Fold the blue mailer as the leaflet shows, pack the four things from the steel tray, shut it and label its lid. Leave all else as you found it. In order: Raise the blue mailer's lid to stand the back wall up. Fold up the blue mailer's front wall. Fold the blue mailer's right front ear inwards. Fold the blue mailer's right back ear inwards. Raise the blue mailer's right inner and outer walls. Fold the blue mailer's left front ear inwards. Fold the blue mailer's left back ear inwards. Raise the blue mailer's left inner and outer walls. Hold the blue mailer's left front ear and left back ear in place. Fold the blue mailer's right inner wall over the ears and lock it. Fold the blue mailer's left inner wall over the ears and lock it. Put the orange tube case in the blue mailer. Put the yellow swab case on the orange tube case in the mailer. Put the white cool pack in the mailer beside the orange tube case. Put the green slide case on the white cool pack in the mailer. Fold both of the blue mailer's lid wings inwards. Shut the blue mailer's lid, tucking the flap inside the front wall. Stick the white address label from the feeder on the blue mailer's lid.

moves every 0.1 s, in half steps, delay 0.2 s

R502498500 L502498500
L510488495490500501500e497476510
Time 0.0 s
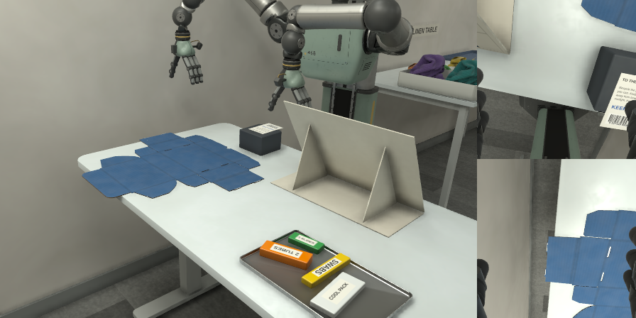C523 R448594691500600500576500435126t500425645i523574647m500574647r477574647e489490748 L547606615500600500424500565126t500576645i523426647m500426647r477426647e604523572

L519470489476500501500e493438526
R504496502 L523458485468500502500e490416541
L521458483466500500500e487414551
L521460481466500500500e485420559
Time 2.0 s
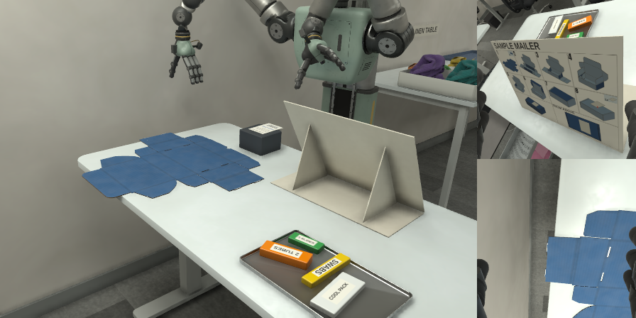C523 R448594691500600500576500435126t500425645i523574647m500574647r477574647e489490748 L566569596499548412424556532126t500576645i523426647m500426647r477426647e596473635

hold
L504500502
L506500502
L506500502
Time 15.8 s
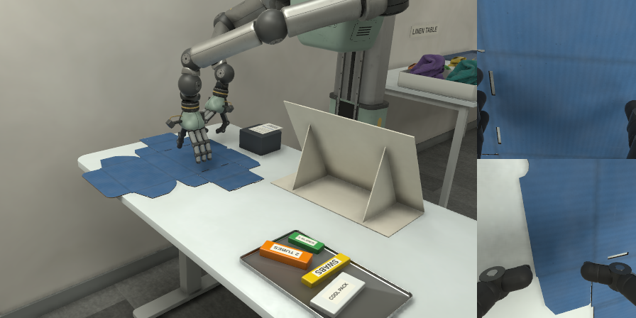C523 R478641656479597484426474438040t500470629i523601630m500528630r477601630e489546740 L464639602500600501436500577126t500576645i523426647m500426647r477426647e529533585

hold
R502504500502500498500 L510502495
R500508500502500496500 L518508493500498500500
R500510498504500496500 L521512489
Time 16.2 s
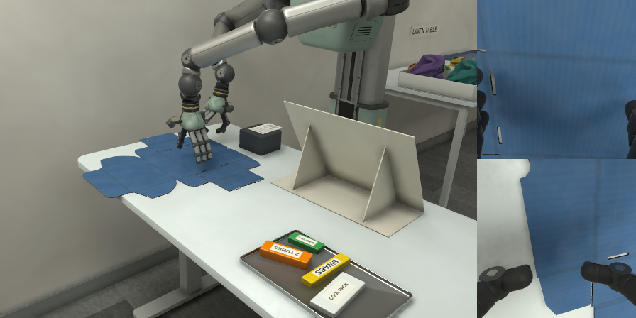C523 R478641656479597484426474438040t500470629i523601630m500528630r477601630e489546740 L464639602500600500436500577126t500576645i523426647m500426647r477426647e529533585

R502510498504500496500 L524512491
R504510498504500496500 L526512491
R504512502504500496500 L526510495
R502512500504500496500 L526510493
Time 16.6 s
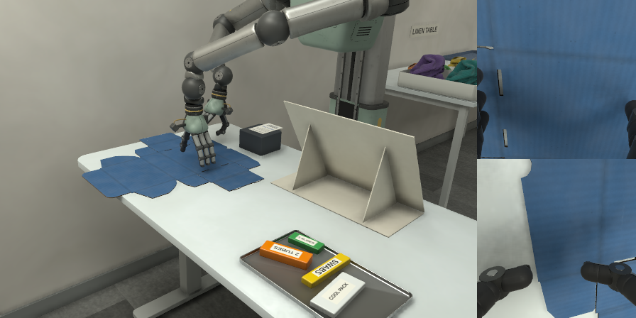C523 R478644656483597486425478437040t500470629i523601630m500528630r477601630e488548738 L468642600500600500436500576126t500576645i523426647m500426647r477426647e529533579

R502510500504500496500 L524510493
R502506500 L516506495
hold
L504498500
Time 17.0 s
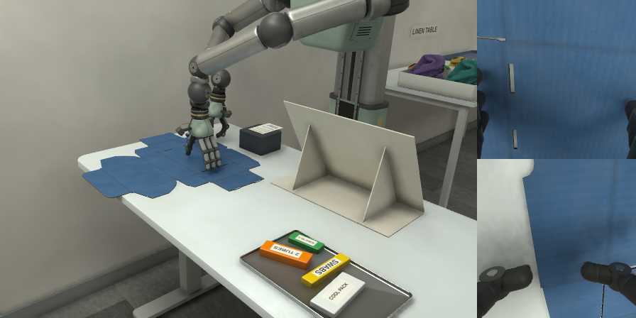C523 R478647656486598489425482437040t500470629i523601630m500528630r477601630e488550735 L472644599500600500436500577126t500576645i523426647m500426647r477426647e531534572

hold
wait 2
L504496498
hold
L502496498
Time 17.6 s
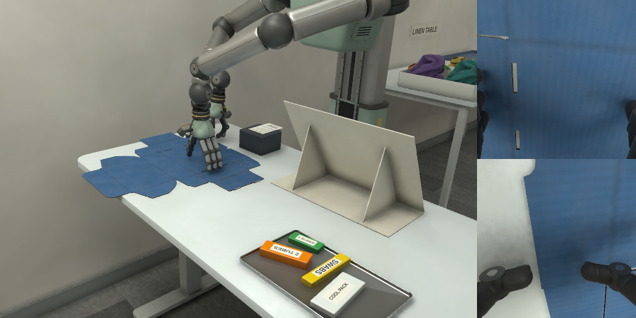C523 R478647657486598489425482437040t500470629i523601630m500528630r477601630e488550735 L473645598500600500436500577126t500576645i523426647m500426647r477426647e531534572

hold
hold
hold
L504500500
